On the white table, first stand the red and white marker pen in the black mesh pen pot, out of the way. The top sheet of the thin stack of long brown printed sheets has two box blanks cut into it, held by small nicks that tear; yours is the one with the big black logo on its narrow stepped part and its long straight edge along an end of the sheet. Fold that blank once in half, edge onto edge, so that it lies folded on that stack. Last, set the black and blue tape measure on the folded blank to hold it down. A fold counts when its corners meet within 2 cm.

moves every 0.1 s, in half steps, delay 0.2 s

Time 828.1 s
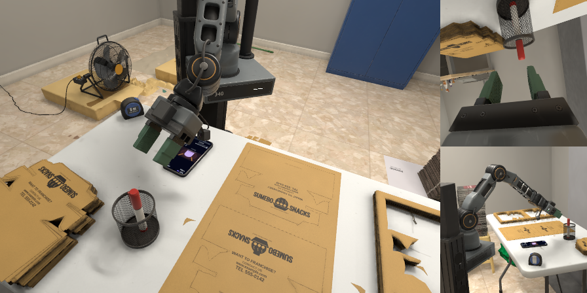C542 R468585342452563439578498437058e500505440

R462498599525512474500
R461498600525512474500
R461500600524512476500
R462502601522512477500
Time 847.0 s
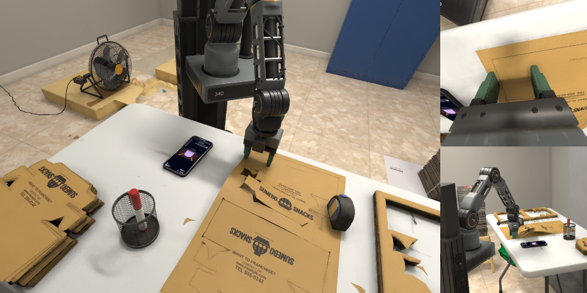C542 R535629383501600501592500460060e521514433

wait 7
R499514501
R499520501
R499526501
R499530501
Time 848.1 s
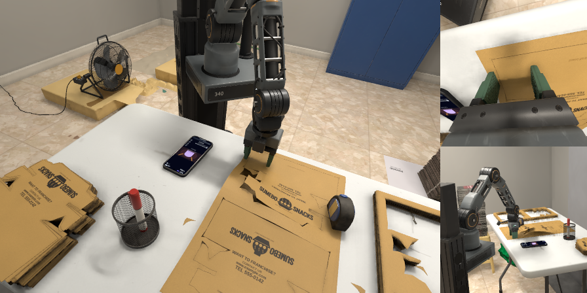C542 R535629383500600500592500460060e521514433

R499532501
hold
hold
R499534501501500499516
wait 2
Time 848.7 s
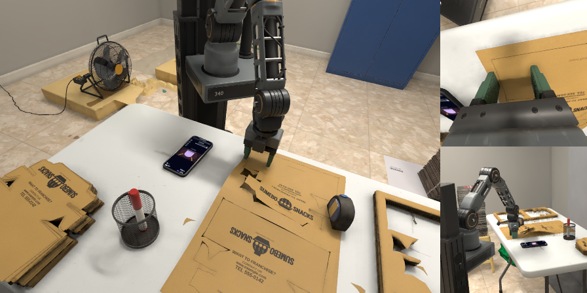C542 R535629383500600500592500460060e521514433

hold
hold
hold
hold
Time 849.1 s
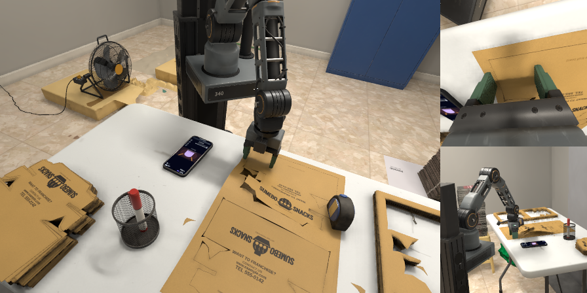C542 R536629382500600500592500460072e522514433

R495536507
hold
hold
hold
R494536505
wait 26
R494538505
hold
R493536507
hold
hold
hold
hold
R494538505
hold
R494536505
hold
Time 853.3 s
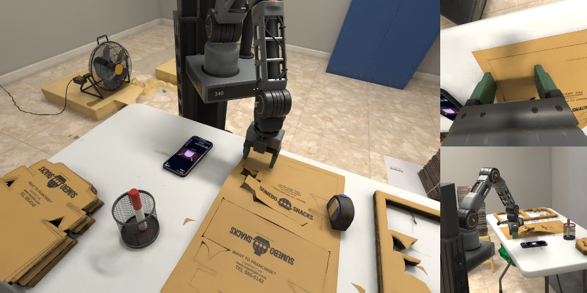C542 R536629382500600500592500460072e522514433

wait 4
R493538507
hold
R494536505
hold
hold
R494520505
R493502507503500497500
R493480507503506495500
R494456505502514493500
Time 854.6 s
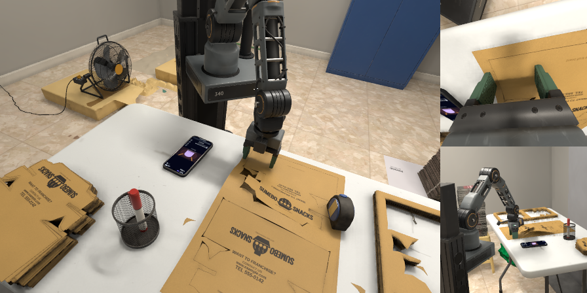C542 R536629382500600500592500460075e521514434

R493436504503522489500
R489430502506528486500
R483448499508532485500
R482470495506534486500
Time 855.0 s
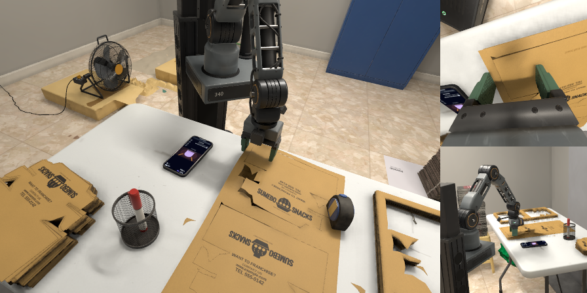C542 R534618383507600502586495449076e517507440

R481490490505534485500
R479500489507534483500
R479504489507534483500
R479506489506534486500
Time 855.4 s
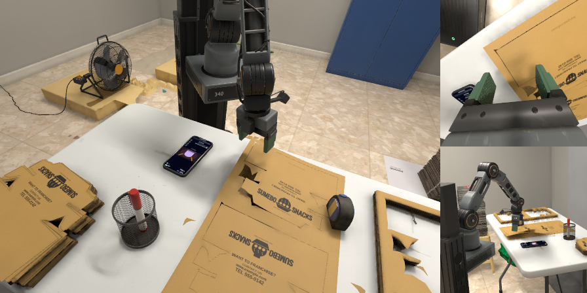C542 R530612382519598504569489429076e512505440

R479506489506532486500
R479504489505532485500
R479504489505534485500
R479504489505534485500
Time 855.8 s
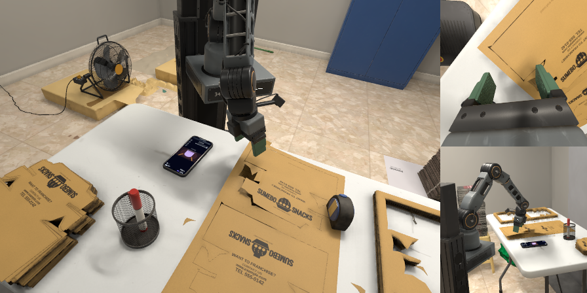C542 R526613380531595502548487413076e507507438

R479504486507532483500
R478504487507532483500
R478504487505534485500
R478504487506534486500
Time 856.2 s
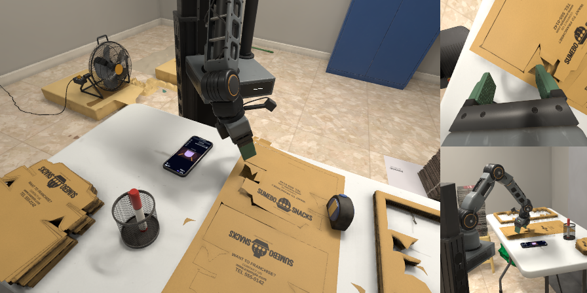C542 R521614377542591497523486404076e503508437

R478504487506532486500
R478504487505532485500
R478504487505534485500
R478502487505534485500
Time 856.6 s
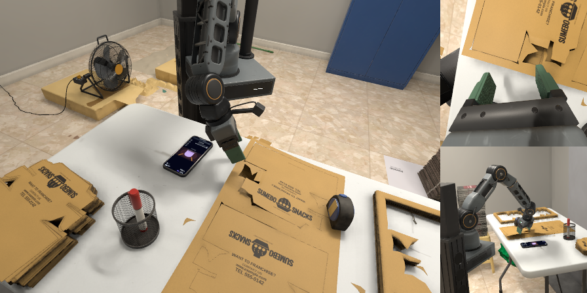C542 R517615374550586490497490401076e498510436

R478502487505534485500
R478504487506532486500
R482504489505526488500
R486502491503518492500
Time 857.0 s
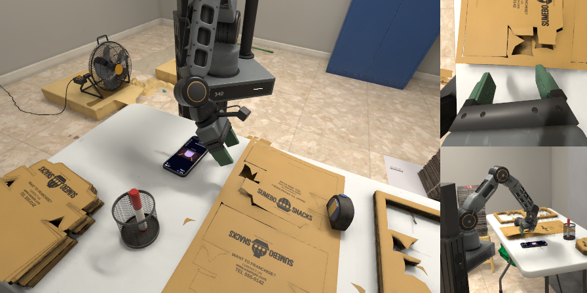C542 R512615372556581480471496404076e494511435

R493500495502510496500
hold
hold
R518498478496500490518
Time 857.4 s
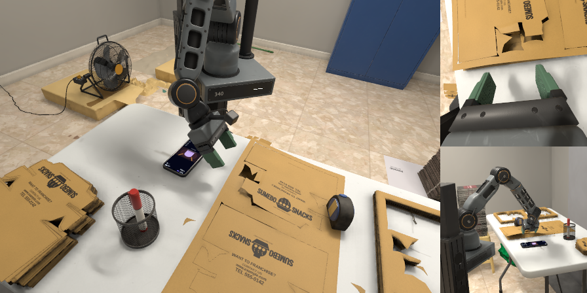C542 R510616370557578475460500408076e493511435

R539496454490500480500
R554496438487500474500
R557496435487500471500
R545512449489500475500
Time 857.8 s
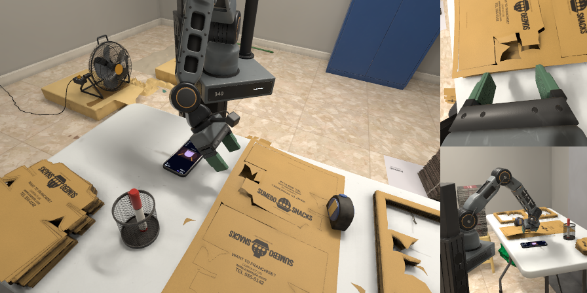C542 R515615364564571471460500408082e494516430

R527532470492500483500
R515540487495500488500
R507538496
R503524500497500497500
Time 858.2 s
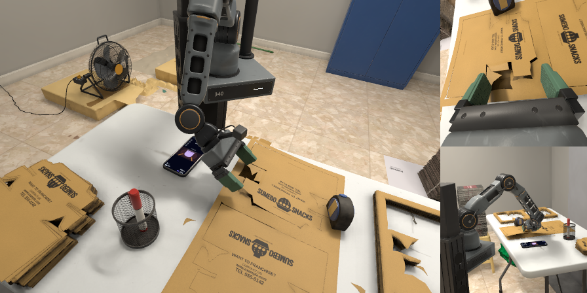C542 R523619355575558467460500408094e495526423

R500508500499500499500
R500502500
hold
hold
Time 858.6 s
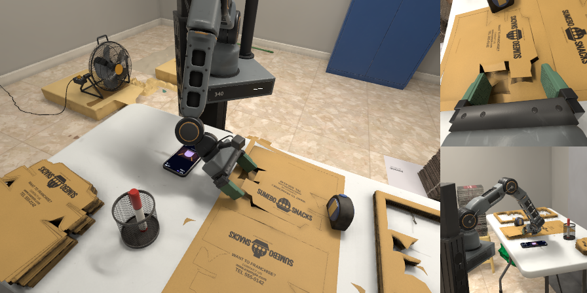C542 R524623354576556467460500408094e494529422

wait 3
R486504505
R474506510
R465506515
R464502516
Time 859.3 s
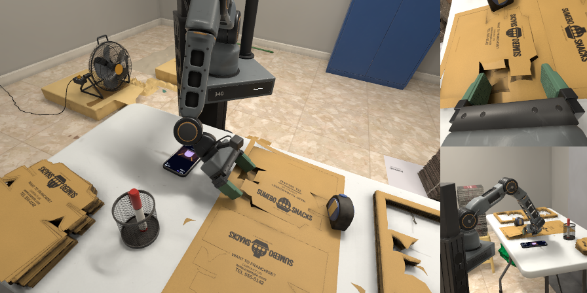C542 R521624355576556467460500408094e493529422

R464500516
R468500512
R481500506
R494500503
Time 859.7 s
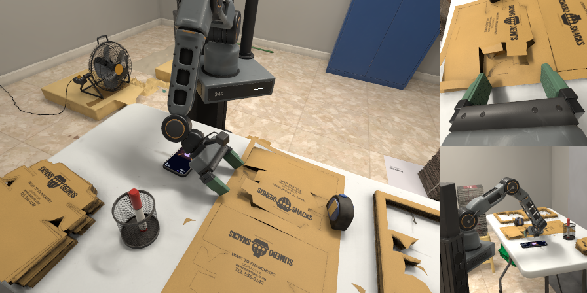C542 R514624359576556467460500408094e488528423

hold
R500500500
hold
hold
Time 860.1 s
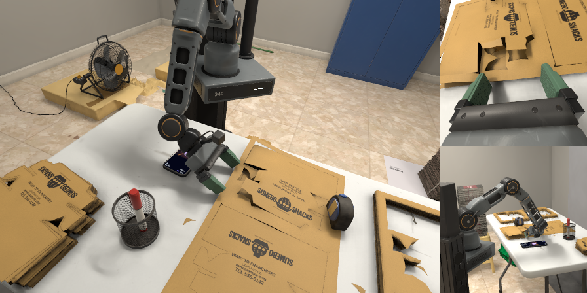C542 R513624359576556467460500408094e488528423

hold
R504472507
R512444519
R533446543
R550470562
R550494562
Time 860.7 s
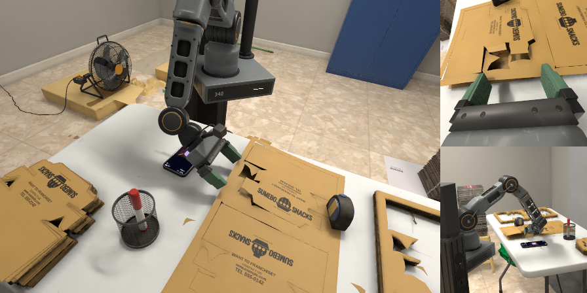C542 R515617362576556466460499408094e490520428

R538510549
R520528528
R502536511
R494540503
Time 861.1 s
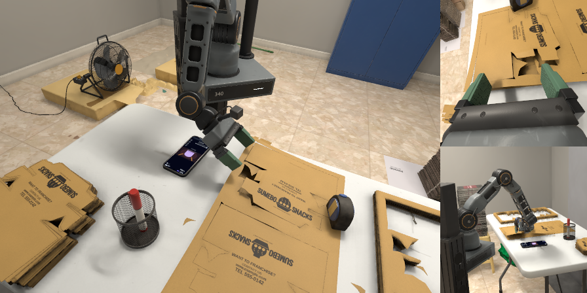C542 R524616374576556467460500408094e494516431

R494534503
R496520501
hold
hold
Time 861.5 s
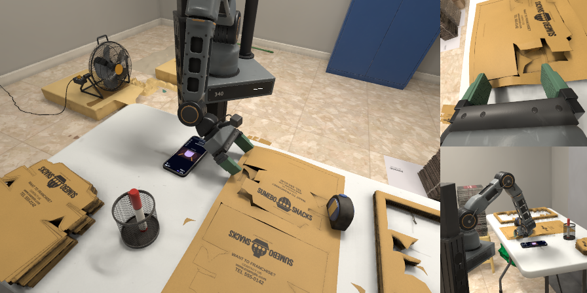C542 R523624375576556467460500408094e493520427

hold
hold
R500484500504506507490
R501468501509510516490
R506462500512514522490
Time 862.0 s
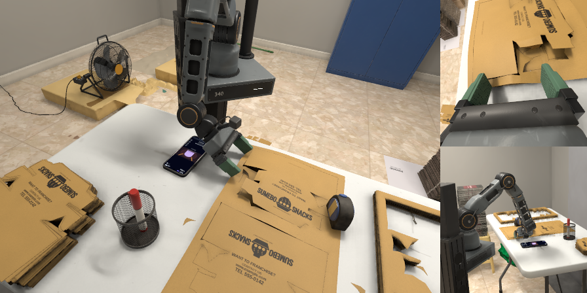C542 R523623374574558466458500409094e494519428

R510470496514516525500
R516482497516516526490
R517492495516516526490
R517504495516516524486
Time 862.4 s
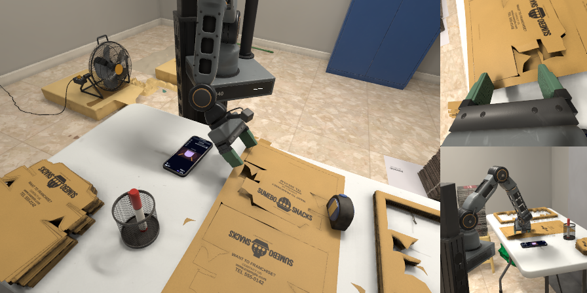C542 R525617374559573465448501414084e500509436

R517514495513514521500
R511530498506508513500
R504542499503502506500
R500540500
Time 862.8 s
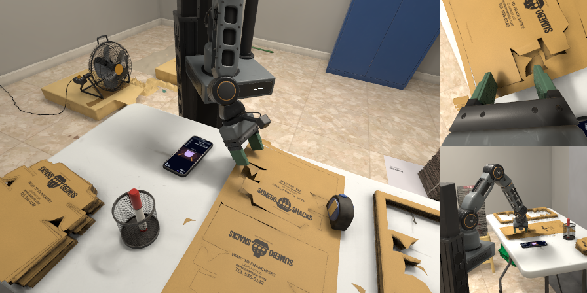C542 R528620373544584467440500420070e506508437

R500530500
R499516501
hold
hold
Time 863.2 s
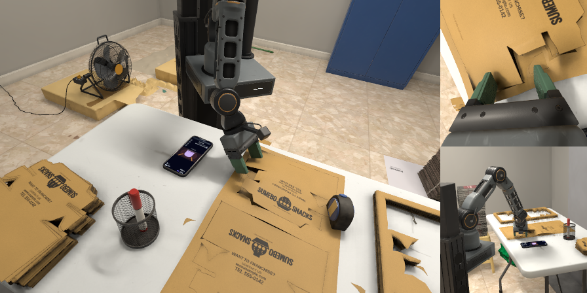C542 R528626373543584468441500420070e506512433

hold
R500506500
R500516500
R499524501
R500532500
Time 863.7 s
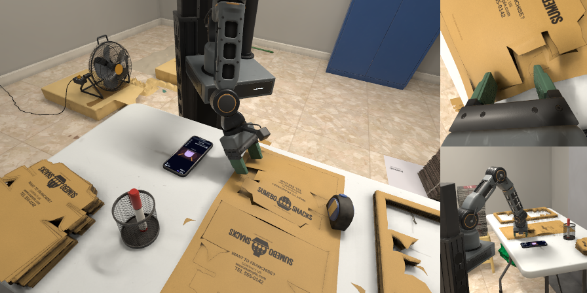C542 R528626373543584467441499420070e506512432

hold
hold
hold
hold
R500530500501500501518
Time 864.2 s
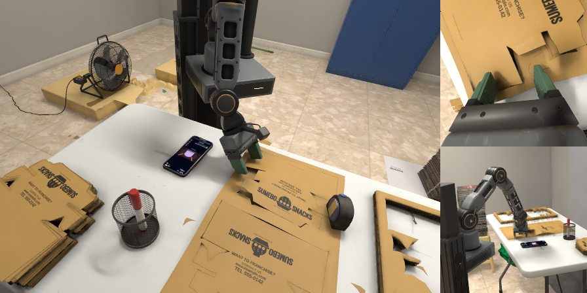C542 R528626373544584467441499420070e506513432

hold
hold
R500528500
hold
hold
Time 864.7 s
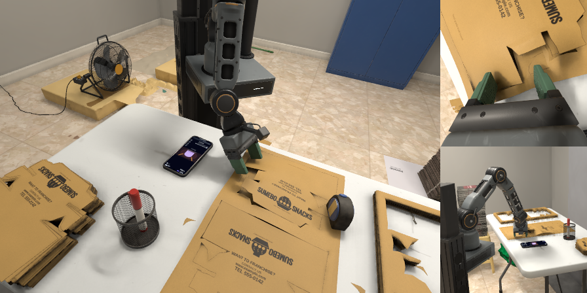C542 R528626373544583467440499420070e506513432

hold
R504530507
hold
R507530507
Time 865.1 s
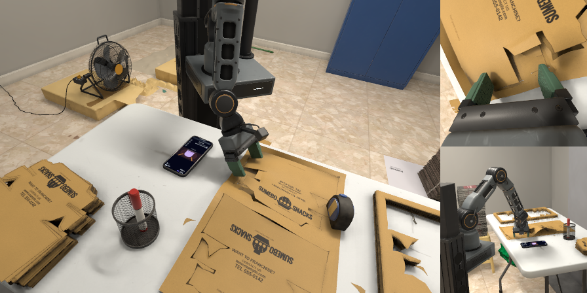C542 R528626372544583467440499420085e506513432

hold
hold
R504530507
hold
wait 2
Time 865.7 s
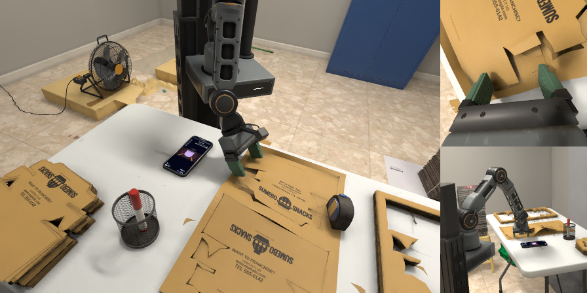C542 R528626372544583466440499420085e506513432

R507530507503500503484
R507528507
R505526506
R505524506
hold
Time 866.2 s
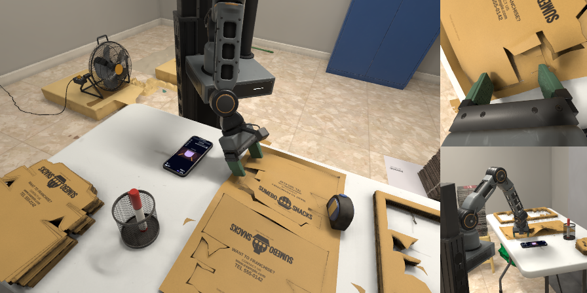C542 R528626373543584467440499420083e506513432

hold
hold
hold
hold
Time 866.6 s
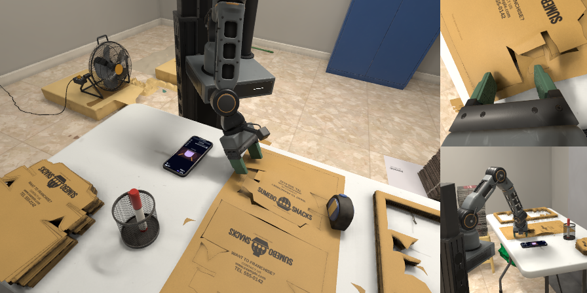C542 R528626373543584467440499420071e506512432

hold
R500522500
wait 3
R500518500
R500508500
R500504500
hold
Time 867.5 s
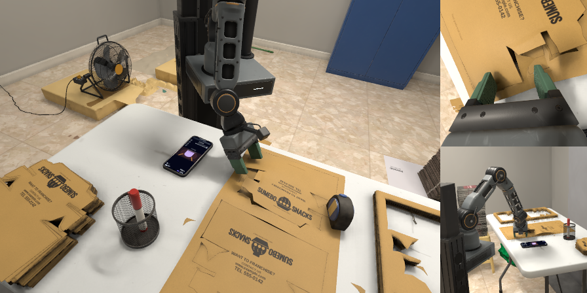C542 R528626373543584467440500420070e506512433

R500502500501500499500
R501502499504504496500
R500502497509506492500
R500502497512506489500
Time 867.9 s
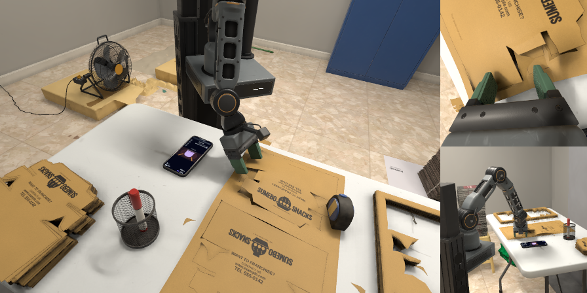C542 R528626373543584468440501420069e506512433

R500502497516506488500
R499500496521504484500
R499504496519502485500
hold
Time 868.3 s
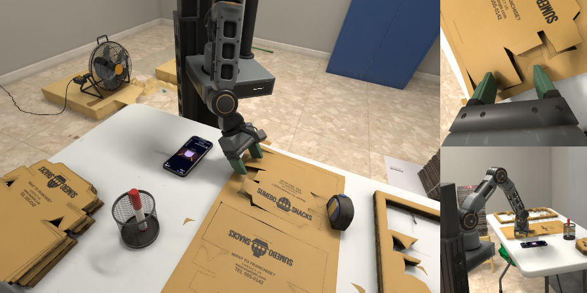C542 R528625372548583473437512424068e504513431

R501510501504500496500
hold
hold
R503500500503500497526
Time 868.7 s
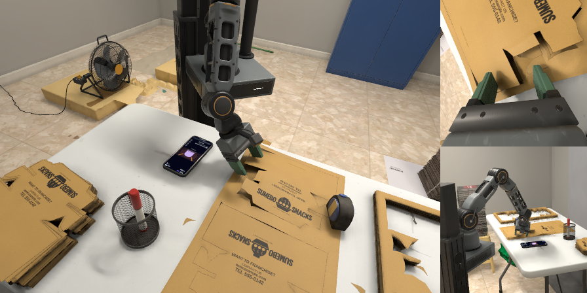C542 R528624372552582477437519425068e504514431

R503488500
R503472500497496497500
R500460500493494495500
R487462498489490494500
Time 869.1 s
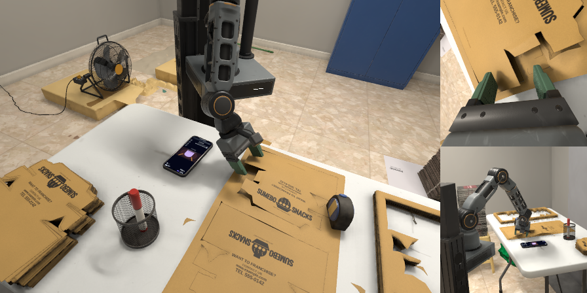C542 R528623372553582478437520425069e504512432

R473472497483484493500
R459488496478480490500
R449498492477480489500
R444508491477480489500
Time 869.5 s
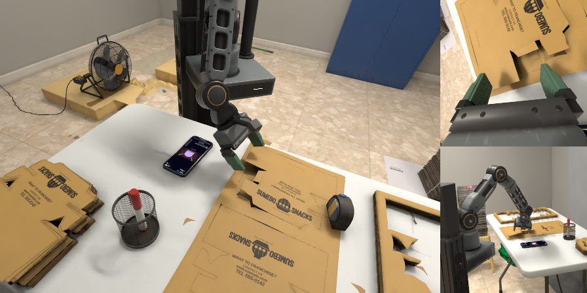C542 R525616372558577475446514417094e499510435

R448514493476482492500
R466526495485488495500
R483534499493494498500
R494526500
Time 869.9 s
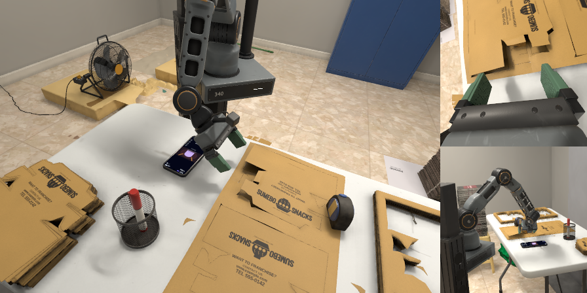C542 R513617370567568471458503409094e491516431

hold
hold
hold
R504504496503494506500
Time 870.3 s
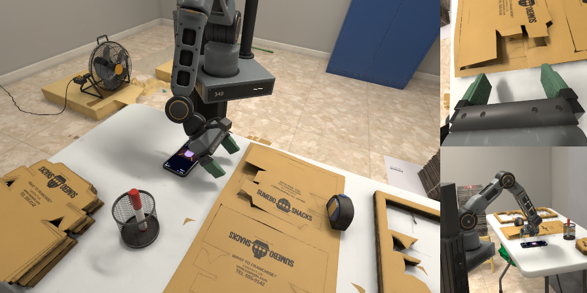C542 R512622370568567471460501408094e490518429

R509508495505488512500
R513512494505482517500
R515512492505480520500
R515512489506478522500
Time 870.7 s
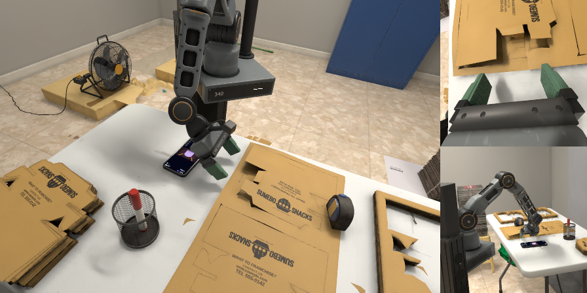C542 R514623369565573478467501405094e492519428

R516512491507478520500
R519510491505484517500
R520506490502488511500
R523502490
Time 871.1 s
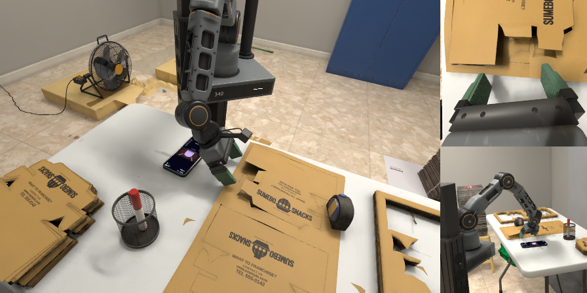C542 R517626367556582491482501402094e497521426

R522500491501498501500
R514500495
hold
hold
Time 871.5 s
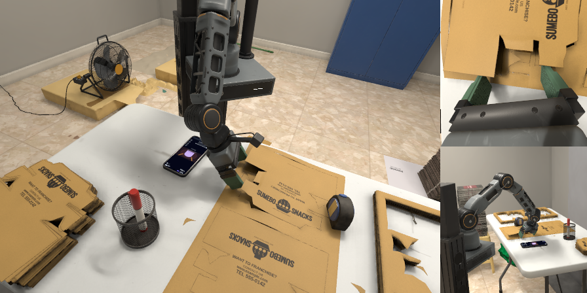C542 R521626365554584493485502401094e500522425

hold
R501498499498500489500
R506496497496500477500
R506496497495500467500
R509494498493500463500
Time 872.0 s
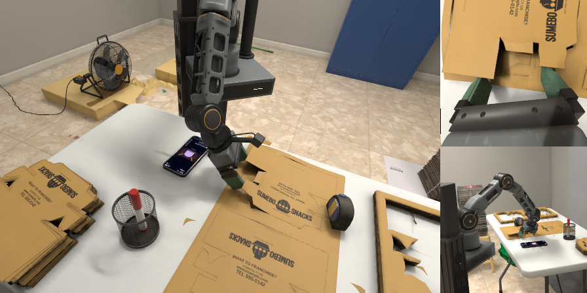C542 R522626365559581492485502401094e498523424

R510494496493502463500
R513492496493506463500
R514490495495508467500
R516490494496508474500
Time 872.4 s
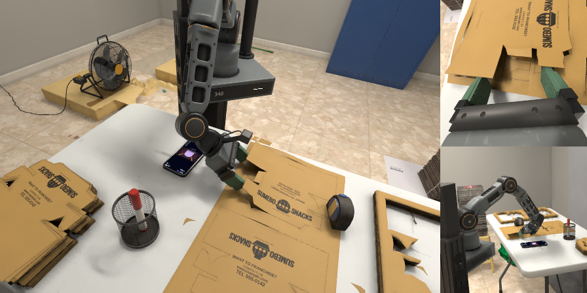C542 R524624364577562488484501401094e494528422

R520488493497510484500
R522486491499514493500
R522484491499514499500
R520486493500514503500
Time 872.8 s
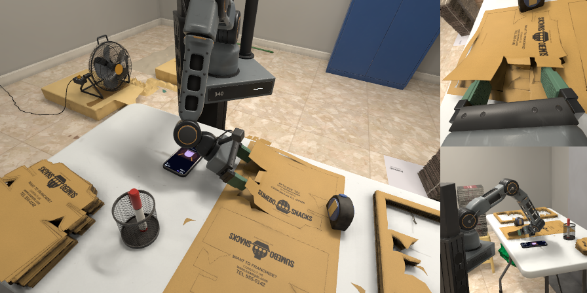C542 R528622363585548481477502403094e494529421

R517486495503512506500
R517486495504510507500
R516486494504510510500
R514486495504510510500
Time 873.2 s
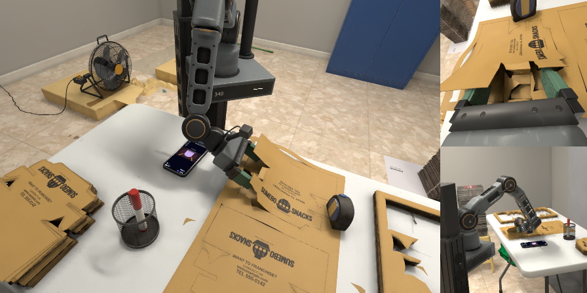C542 R532619362582551473468502405094e498524424

R513486496504508510500
R512490495504506510500
R507494496503504506500
hold
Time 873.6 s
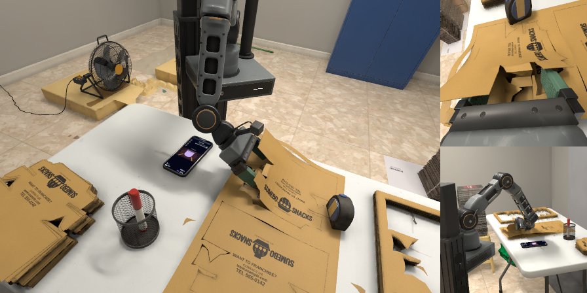C542 R535616360576557469461501408094e501520427

hold
hold
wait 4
R509492495503500506500
R516484491506500513500
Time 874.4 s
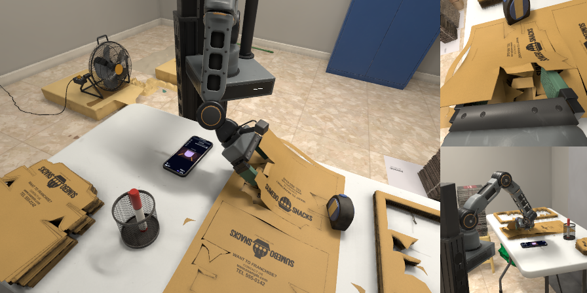C542 R535616360575559468460502408094e502519427

R520482490506500516500
R520484490506500516500
R520484490506500516500
R520484490506500516500
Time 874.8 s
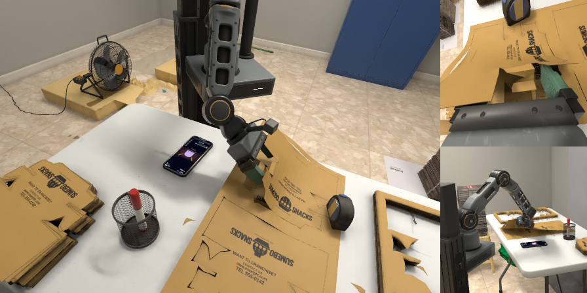C542 R538613358569566471460502408094e505516429

R519486491508500515500
R516488491506500513500
hold
R503498497
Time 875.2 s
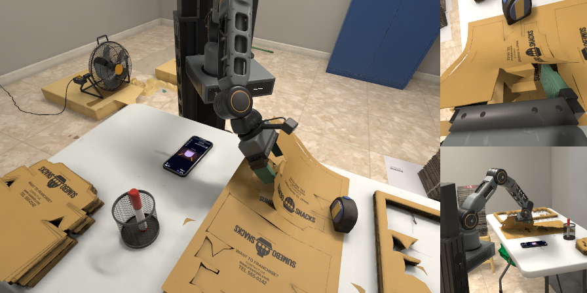C542 R542609356561575475460502409094e509514431

hold
hold
hold
hold
